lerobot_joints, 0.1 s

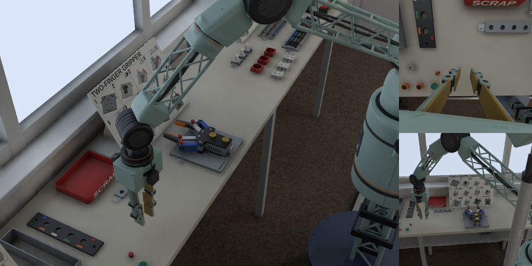R joints -48 57 82 -1 42 57, 638 673 871, 0 -2 -100, -14 -99 2, 33. Torso joints 192. Base. Camera -1 1554 2105, 35 -68 -65, -89 -46 0
{"j1.pos": -48.2, "j2.pos": 57.1, "j3.pos": 82.0, "j4.pos": -0.9, "j5.pos": 41.8, "j6.pos": 57.1, "grip.pos": 19, "t1.pos": 192.2, "forward.pos": 0.0, "left.pos": 0.0, "turn_left.pos": 0.0}

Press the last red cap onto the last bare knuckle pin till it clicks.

{"j1.pos": -50.9, "j2.pos": 60.0, "j3.pos": 75.4, "j4.pos": 0.1, "j5.pos": 44.5, "j6.pos": 54.9, "grip.pos": 19, "t1.pos": 192.2, "forward.pos": 0.0, "left.pos": -0.1, "turn_left.pos": 0.0}
